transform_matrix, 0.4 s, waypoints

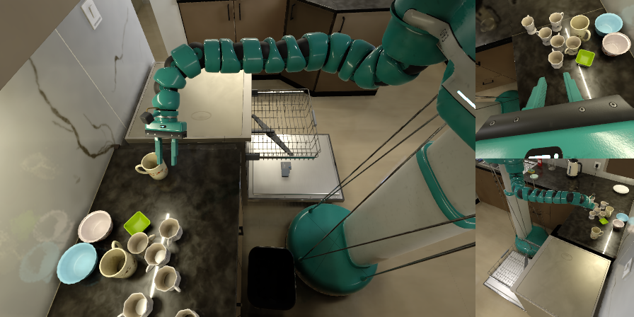R 757 -23 1093, 7 69 -72, 100 -7 3, 34. Camera 494 342 1668, 7 -54 -84, -100 -3 -6
matrix: 0.028 0.997 0.075 0.757 0.716 -0.072 0.694 -0.023 0.697 0.035 -0.716 1.093; gripper: 0.034

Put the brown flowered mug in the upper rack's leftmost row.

matrix: 0.266 0.881 0.390 0.798 0.495 -0.473 0.729 0.124 0.827 -0.001 -0.562 1.131
